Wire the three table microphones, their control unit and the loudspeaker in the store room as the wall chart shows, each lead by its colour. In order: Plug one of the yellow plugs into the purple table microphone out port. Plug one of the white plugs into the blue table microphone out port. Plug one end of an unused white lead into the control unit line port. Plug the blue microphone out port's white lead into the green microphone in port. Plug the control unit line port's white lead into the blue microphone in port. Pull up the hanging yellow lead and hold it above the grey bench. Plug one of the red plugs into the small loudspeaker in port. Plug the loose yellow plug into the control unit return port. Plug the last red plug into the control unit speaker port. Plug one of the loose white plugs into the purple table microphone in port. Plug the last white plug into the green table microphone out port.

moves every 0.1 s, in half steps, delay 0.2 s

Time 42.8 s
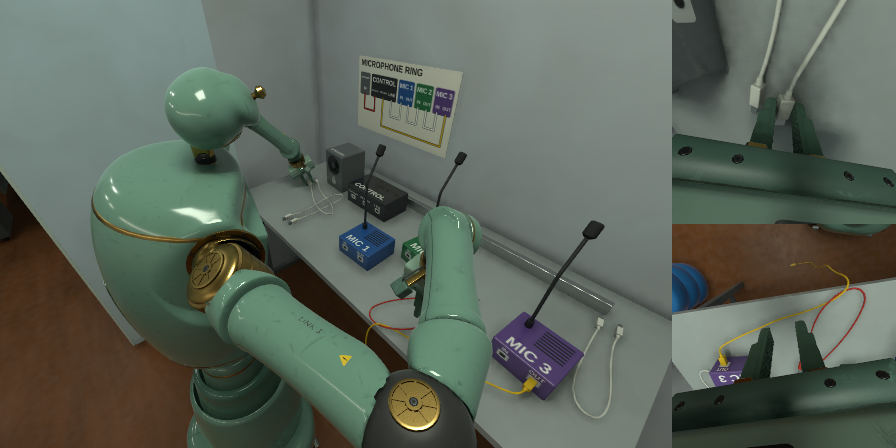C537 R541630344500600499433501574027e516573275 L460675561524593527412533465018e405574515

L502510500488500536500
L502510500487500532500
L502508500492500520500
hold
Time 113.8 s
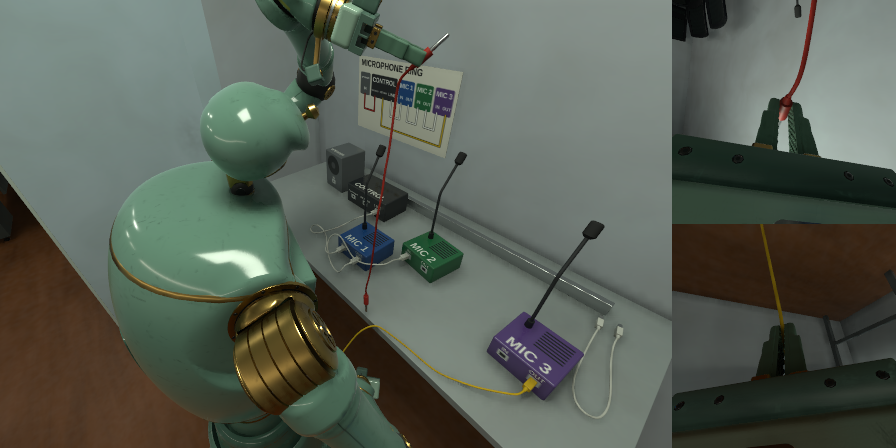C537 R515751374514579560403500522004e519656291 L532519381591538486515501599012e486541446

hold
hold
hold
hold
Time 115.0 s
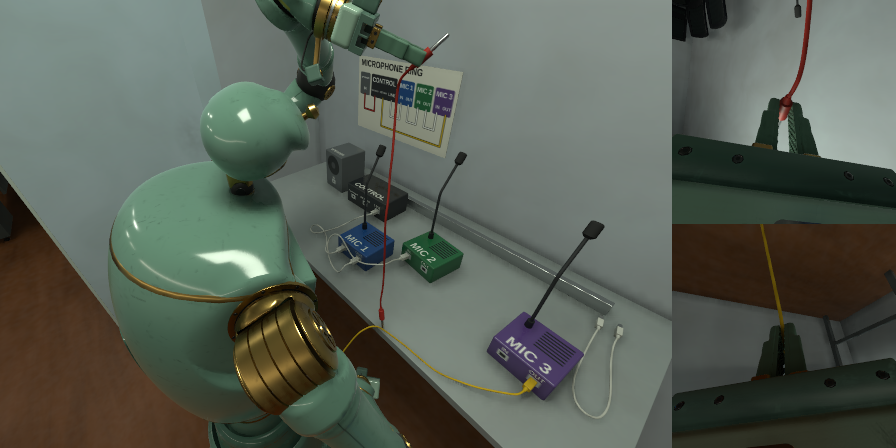C537 R515751374514579560403500522004e519656291 L532519381591538486515501599012e486541446

hold
hold
hold
hold
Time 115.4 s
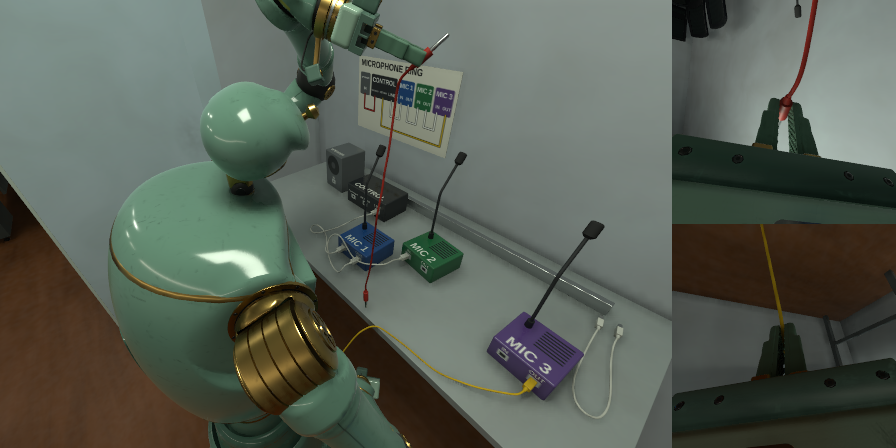C537 R515751374514579560403500522004e519656291 L532519381591538486515501599012e486541446

hold
hold
hold
hold
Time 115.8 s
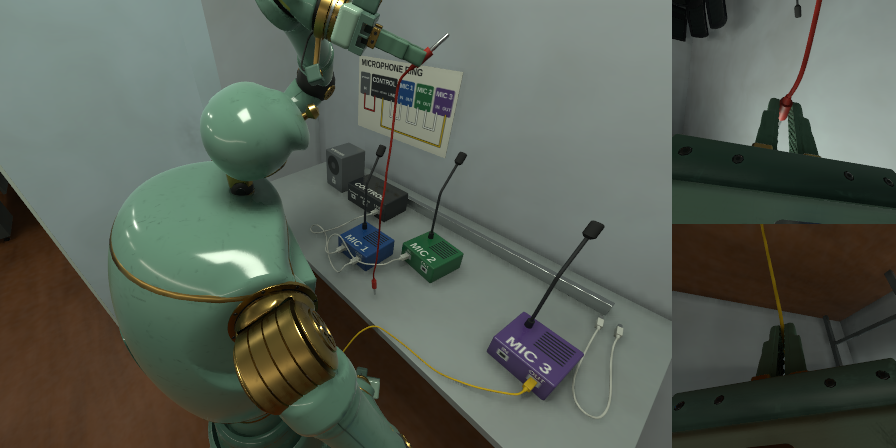C537 R515751374514579560403500522004e519656291 L532519381591538486515501599012e486541446

hold
hold
hold
hold
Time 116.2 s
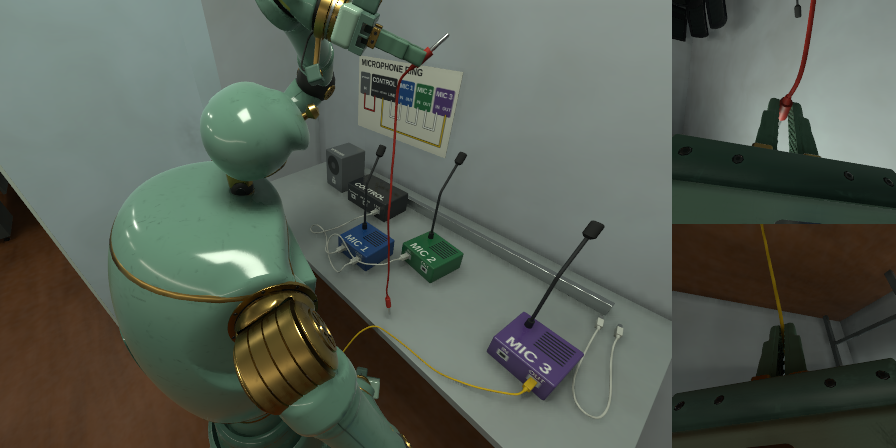C537 R515751374514579560403500522004e519656291 L532519381591538486515501599012e486541446

hold
hold
hold
hold
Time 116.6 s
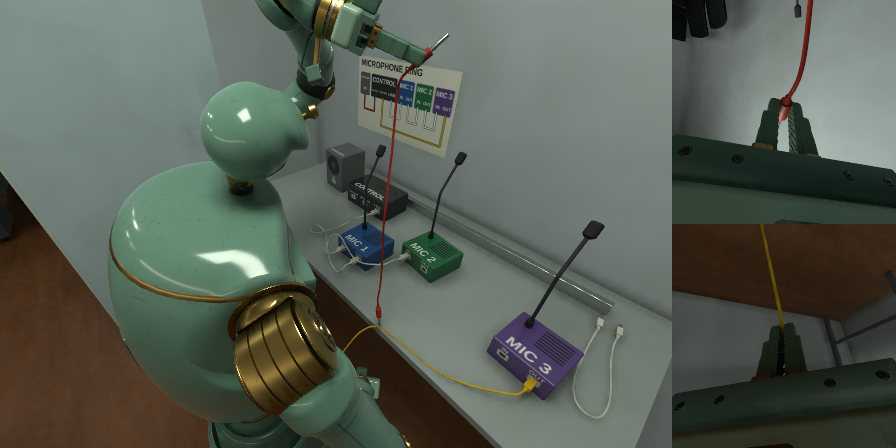C537 R515751374514579560403500522004e519656291 L532519381591538486515501599012e486541446

hold
hold
hold
hold
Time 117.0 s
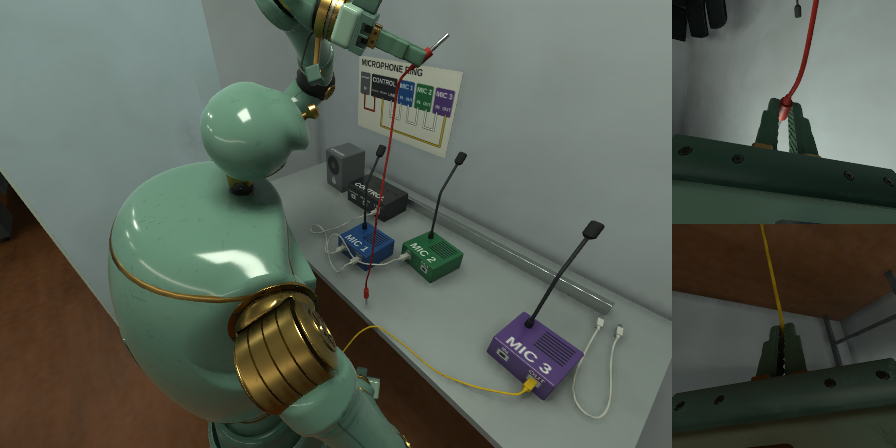C537 R515751374514579560403500522004e519656291 L532519381591538486515501599012e486541446

hold
hold
hold
hold
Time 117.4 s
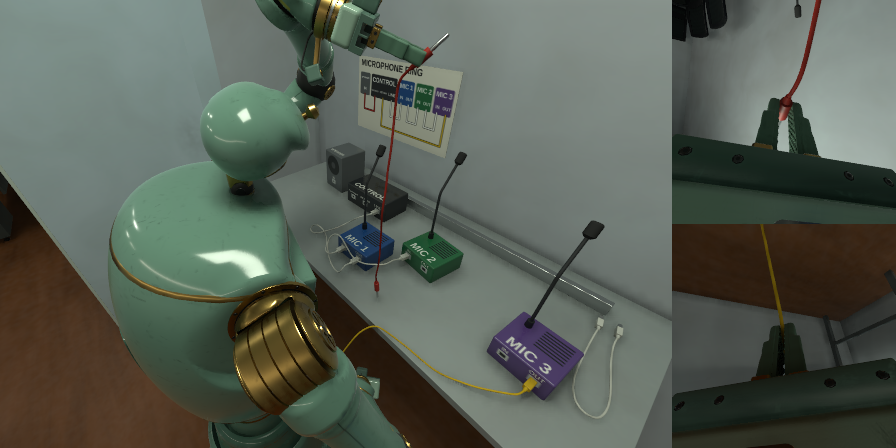C537 R515751374514579560403500522004e519656291 L532519381591538486515501599012e486541446

hold
hold
L499492529500498498500
L499484558499496494500
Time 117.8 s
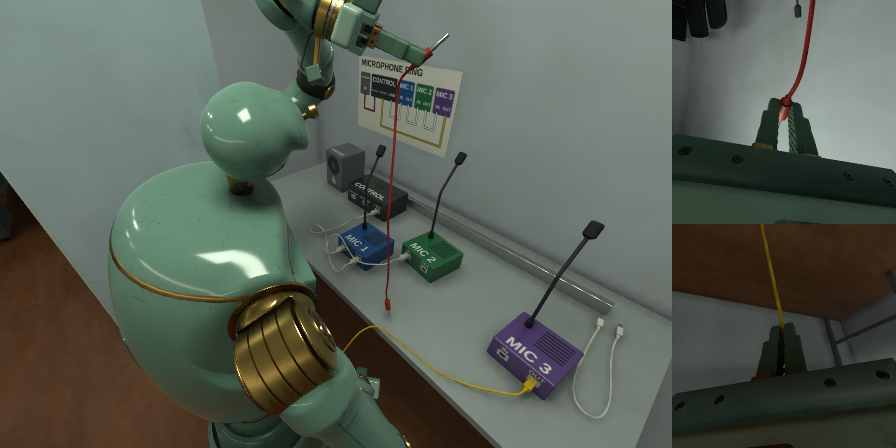C537 R515751374514579560403500522004e519656291 L532519381591538486515501599012e486541446

L499482574499494494500e489524542
L498482579499494494500
L499480582501494494500
L498478589501492494500
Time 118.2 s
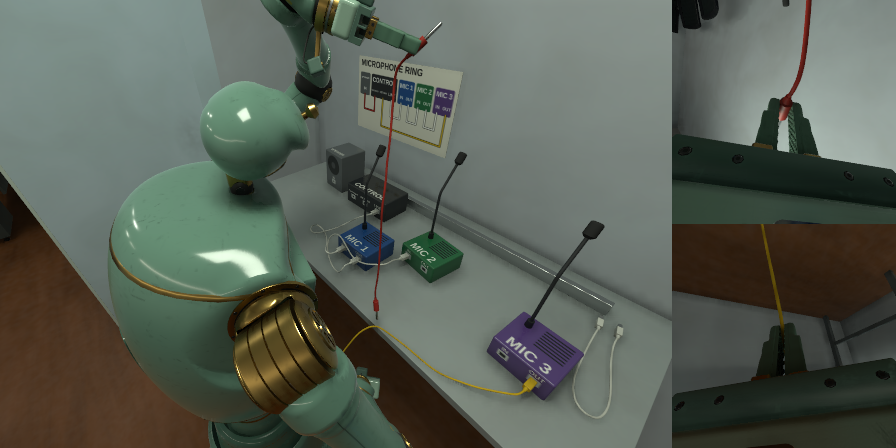C537 R515751374514579560403500522004e519656291 L532516391593535488512501599012e484544452

L496478596499492494500e479526540
L489476599498490492500e479530540
L481480603500490492500e469530544
L472482607501488494500e458526547
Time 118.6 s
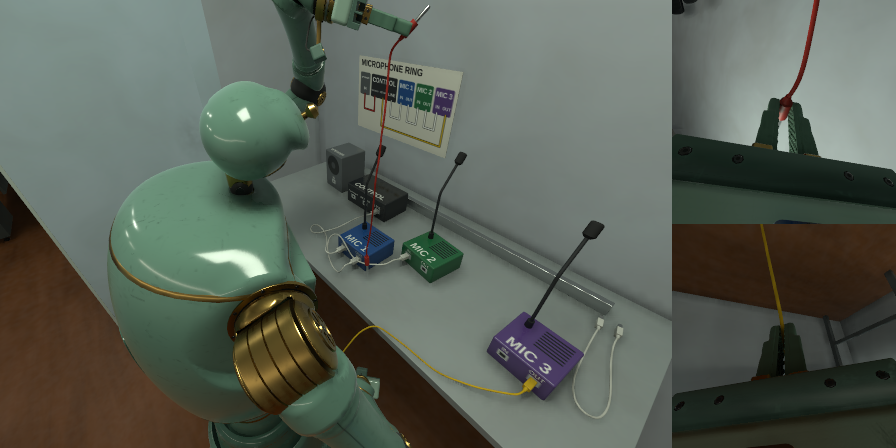C537 R515751374514579560403500522004e519656291 L531511413595530493507501600012e479550462

L462486608501488494500e455524544
L455488605501488496500e452526542
L450492600501488496500e448524539
L447494597499486496500e445526538
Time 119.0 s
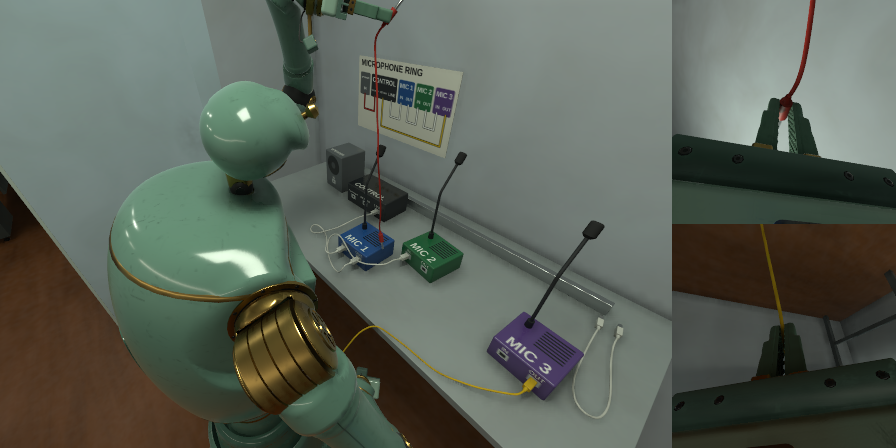C537 R515751374514579560403500522004e519656291 L524508436597525501499501600012e471556471

L441498598499484494500e442526534
L437500597501482494500e442530532
L434502596503480495500e443530528
L434502594503478495500
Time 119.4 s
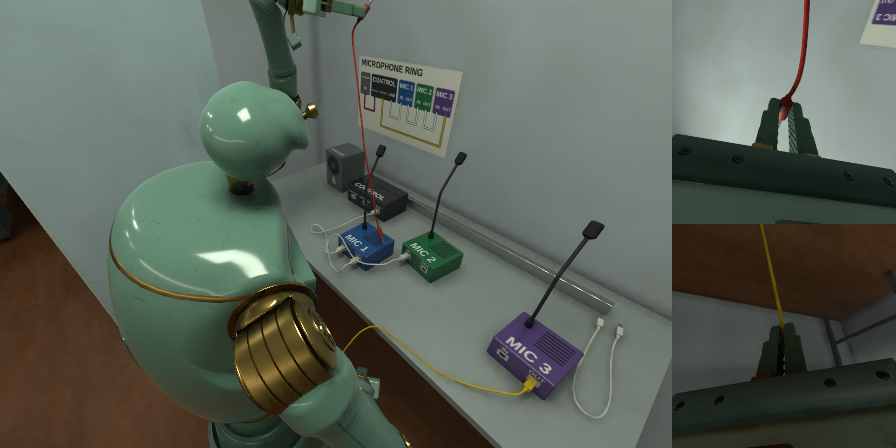C537 R515751374514579560403500522004e519656291 L514507455597522509490501600012e459562480

L434506594503474495500
L432510594503472495500e443530518
L429518593500474500500e442528514
L431524590495474503500e441524510
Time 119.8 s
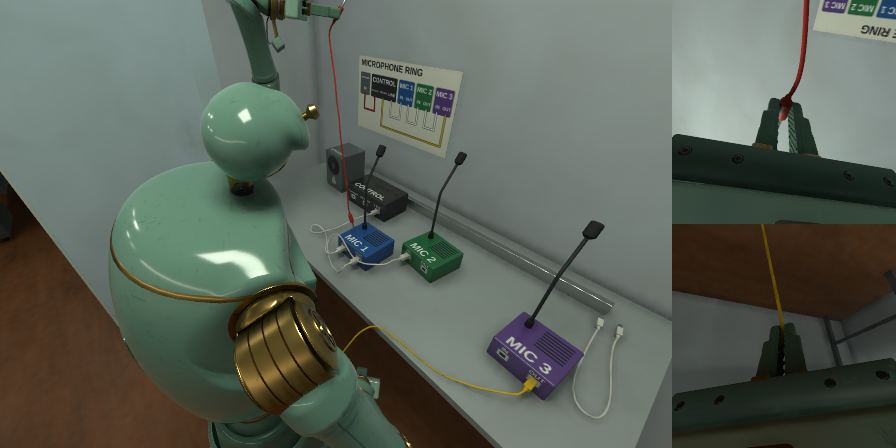C537 R515751374514579560403500522004e520656291 L499508476595517525474500597012e446568485

L432534588492472508500e438522506
L433542584491470512500e431520502
L434550579490468517500e430522500
L439554572490468517500e436522497
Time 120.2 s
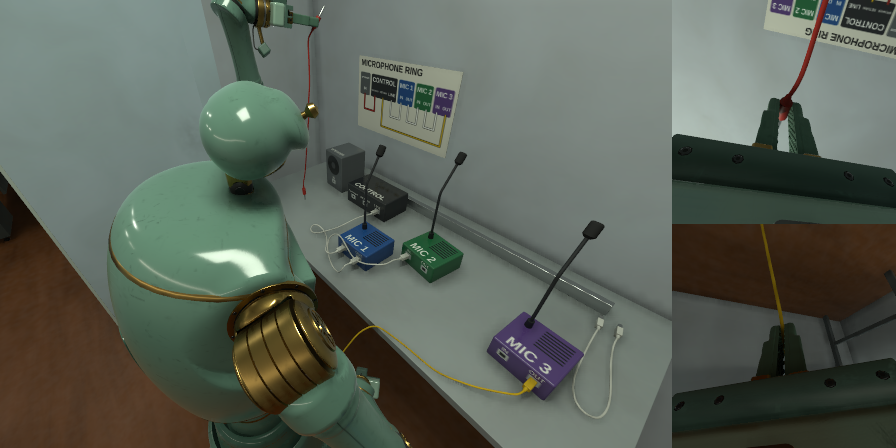C537 R515751374514579560403500522004e519656291 L482515498587521545453502588012e434574487

L450548559493474512500e444522497
L464542546496480507500e445524494
L468538538497482507500
Re500500500 L468538536497482507500e459522491
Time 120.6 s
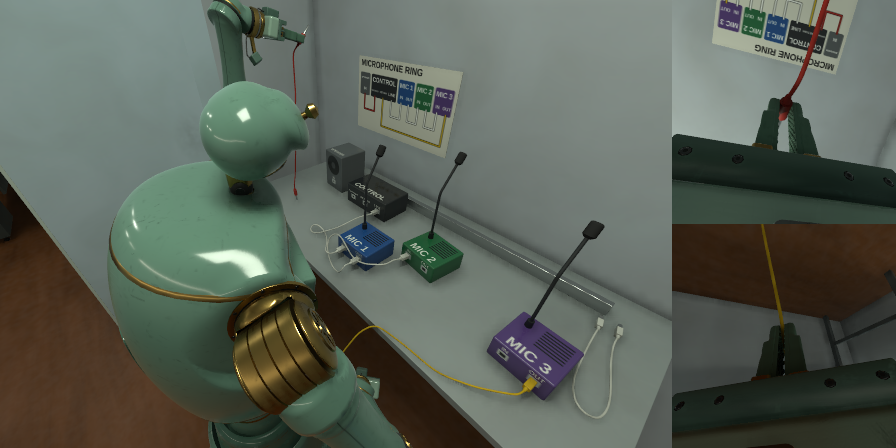C537 R515751374514579560403500522004e519656291 L470524511574532559437502578012e420579487

Re498496500 L465546543495482505500e503538503
L461560552491480506500e537552510
L459576561488476509500e530556505
L457584563486474511500e503552497
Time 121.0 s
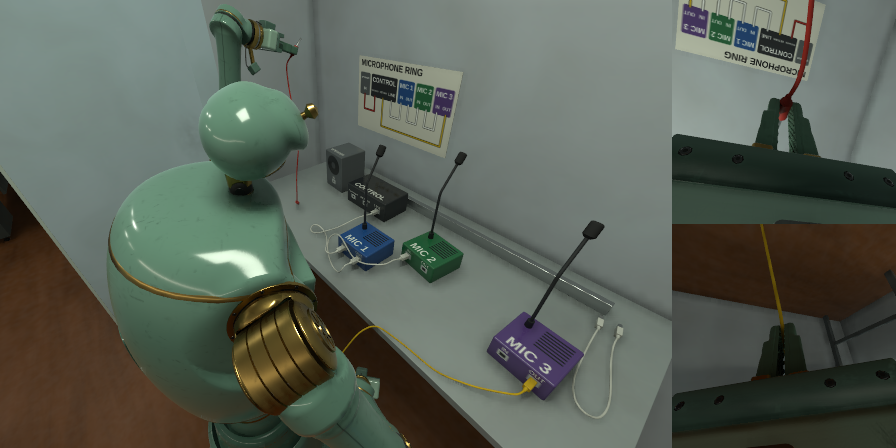C537 R515751374514579560403500522004e519656291 L462535521563537568426501568012e413585486

L457590562483474514500e488548493
L463596560481478515500e488548491
L471598558480482513500e489548488
L478600556482488512500e493548487
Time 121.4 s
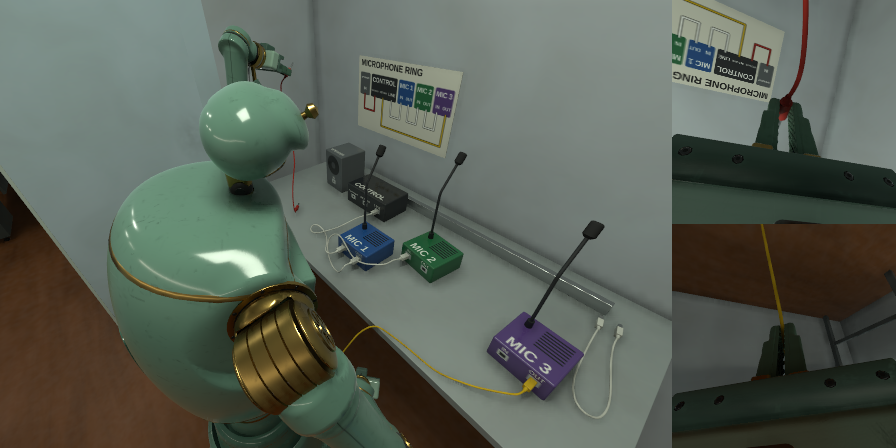C537 R515751374514579560403500522004e519656291 L453553534547549573416501554012e417598486

L486600553482494512500
L492604551480498513500
L497606548480500513500
L502604543480500513500
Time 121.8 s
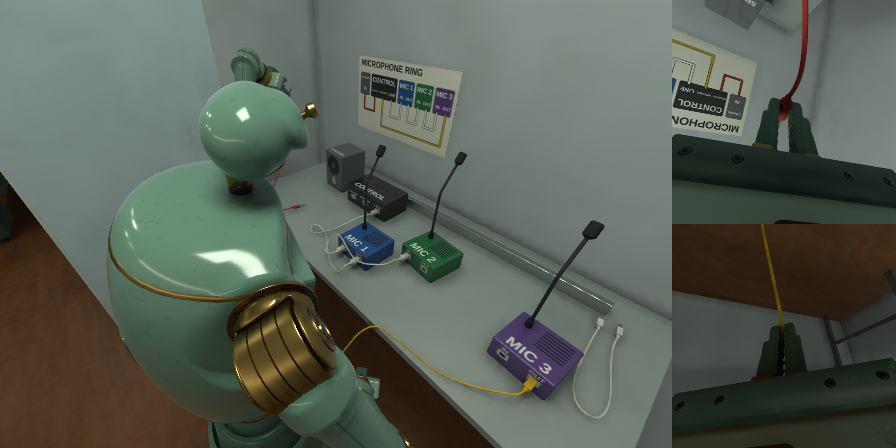C537 R515751374514579560403500522004e519656291 L449572545538560570412501547012e416608483

L509606537480500511500e525534492
L516610531480500511500e526536490
L524612525482500510500e524536488
L529608518485502508500e520534487
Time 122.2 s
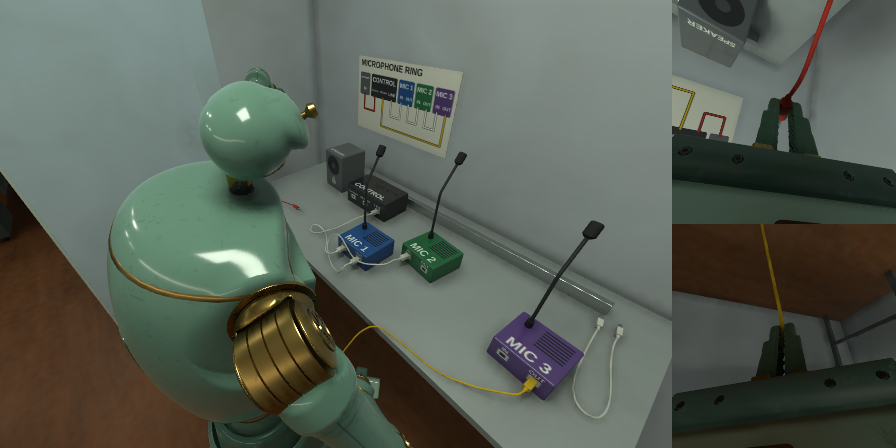C537 R515751374514579560403500522004e519656291 L449598556532575558412500547012e421616482

L533608511487508507500e517536484
L538608503488512509500e516536482
L542606494490516509500
L546604485491520506500
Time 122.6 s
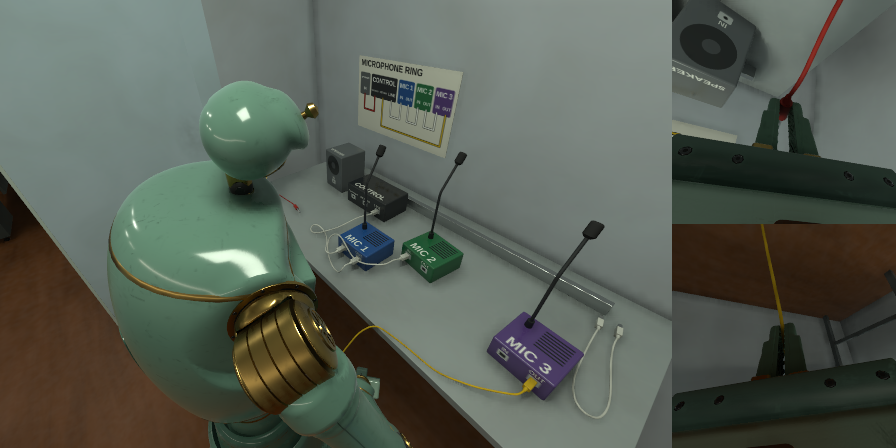C537 R515751374514579560403500522004e519656291 L454619559528582550413500549012e425623479

L546600477491522506500
L548598468491524506500
L552592459491526506500
L554586452493526506500
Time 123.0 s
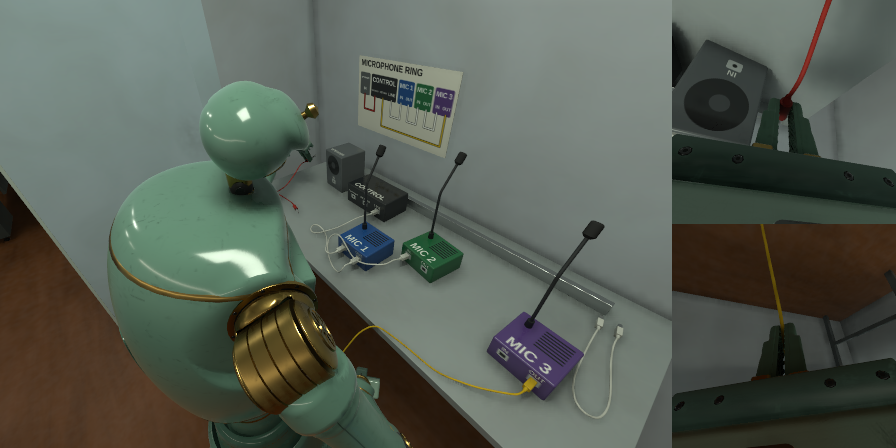C537 R515751374514579560403500522004e519656291 L463642557529587540421499561012e427631474

L550578451495526505500
L544568453497526503500e514532474
L531548466497520503500
L513518485498508500500
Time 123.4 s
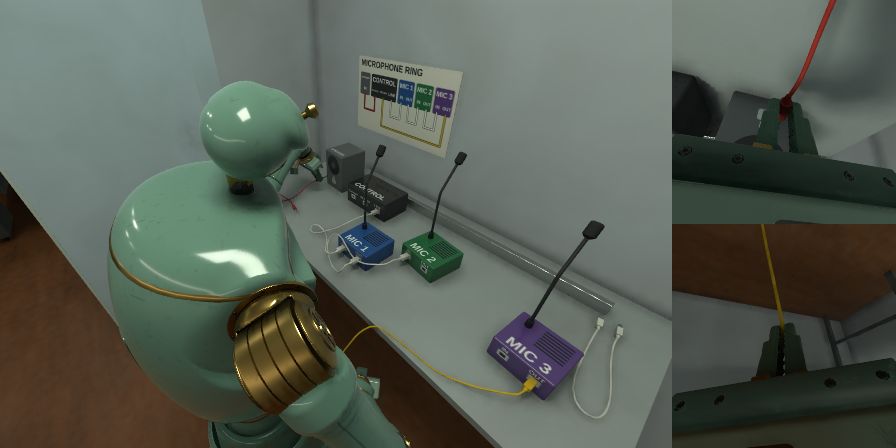C537 R515751374514579560403500522004e519656291 L476663547532591528436499577012e429638469

hold
hold
L500498500
hold
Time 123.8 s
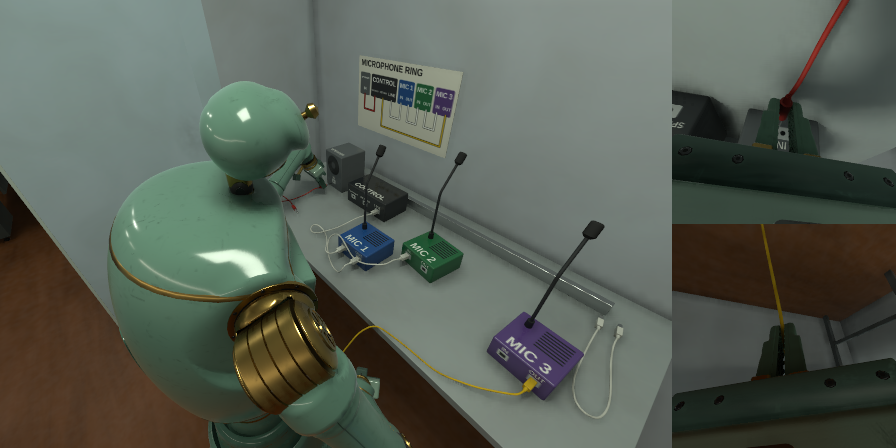C537 R515751374514579560403500522004e519656291 L479667544533591525441500581012e431641466

hold
hold
L502500516502500500500
L505502530501500498500
